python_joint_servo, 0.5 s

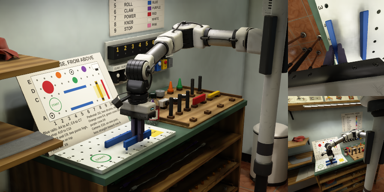R joints -24 91 -101 104 -91 79 12, 364 479 52, -1 0 -100, 90 43 -1, 11. Torso joints 644. Base. Camera -830 1109 568, 85 -46 -27, -48 -88 1
arm.servo_j([-0.422, 1.587, -1.760, 1.810, -1.595, 1.381, 0.214])
arm.gripper.move(0.011)
torso.move(0.644)
base.move(0.000, 0.000, 0.000)

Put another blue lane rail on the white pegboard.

arm.servo_j([-0.422, 1.578, -1.772, 1.807, -1.606, 1.372, 0.213])
arm.gripper.move(0.000)
